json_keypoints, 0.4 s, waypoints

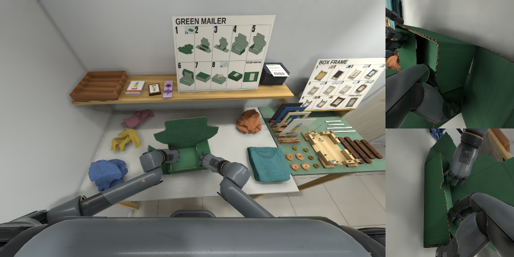R 378 -85 65, 37 -10 -92, 48 87 9, 50, tips 17 14 124, 27 80 125, 6 82 125, -16 80 121. L 455 131 33, 68 26 -69, -2 94 33, 0, tips 18 -38 123, 24 -55 125, 6 -48 122, -12 -44 119. Base. Head 0 53. Camera 121 0 715, 60 0 -80, 0 -100 0
{"right": {"points": [333.2, -72.3, 175.7, 361.0, -115.5, 61.6, 394.7, -53.9, 68.3], "thumb": [16.9, 13.9, 123.6], "index": [26.6, 79.9, 124.6], "middle": [5.6, 81.8, 124.6], "ring": [-15.6, 80.2, 121.3]}, "left": {"points": [374.1, 100.0, 116.1, 455.3, 140.2, 36.7, 455.6, 121.3, 30.1], "thumb": [18.1, -38.2, 123.3], "index": [24.1, -54.6, 125.4], "middle": [5.6, -48.2, 121.9], "ring": [-12.4, -44.3, 118.5]}, "base": [0.0, 0.0, 0.000], "head": [0.000, 0.926]}

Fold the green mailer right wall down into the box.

{"right": {"points": [358.4, -86.9, 178.4, 383.3, -121.3, 60.7, 399.7, -52.1, 65.5], "thumb": [17.0, 13.0, 123.6], "index": [26.7, 80.3, 124.6], "middle": [5.6, 81.6, 124.4], "ring": [-15.7, 80.5, 121.3]}, "left": {"points": [376.0, 100.5, 108.7, 455.8, 141.2, 28.1, 456.0, 122.4, 21.3], "thumb": [21.9, -73.2, 105.3], "index": [22.2, -32.0, 114.4], "middle": [5.6, -43.1, 119.4], "ring": [-11.9, -43.9, 118.6]}}
